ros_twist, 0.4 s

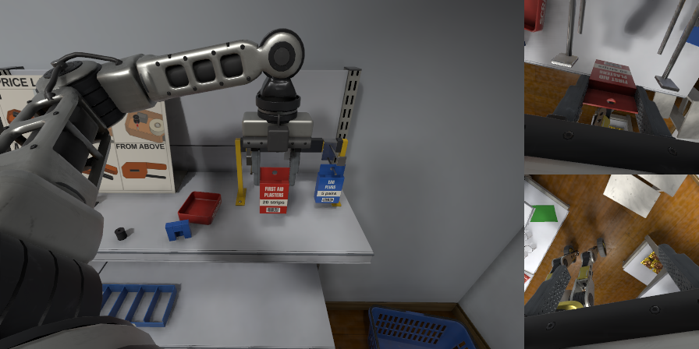R 389 -384 244, 0 0 -100, 0 -100 0, 110. L 395 273 145, 0 1 -100, 65 -76 -1, 55. Base. Head 41 32. Camera 108 58 378, 64 55 -53, 65 -76 0

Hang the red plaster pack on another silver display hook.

right_twist: {linear: {x: 0.000, y: 0.000, z: 0.000}, angular: {x: 0.00, y: 0.00, z: 0.00}}
right_gripper: {position: 0.110}
left_twist: {linear: {x: 0.097, y: -0.032, z: -0.073}, angular: {x: -0.01, y: 0.00, z: -0.02}}
left_gripper: {position: 0.048}
cmd_vel: {linear: {x: 0.000, y: 0.000}, angular: {z: 0.000}}
head: {pan: 0.00, tilt: 0.00}
